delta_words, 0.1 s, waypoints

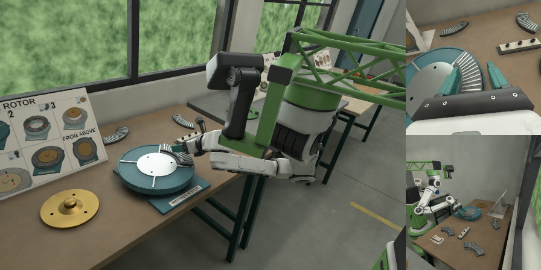R -11 607 974, -61 53 59, 69 -1 72, 62. Base. Camera 700, 6 49 87, 99 -13 0

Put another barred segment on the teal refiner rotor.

R right 85 up 11 away 66 tipnear 4 cw 3 tipright 4 B500501500
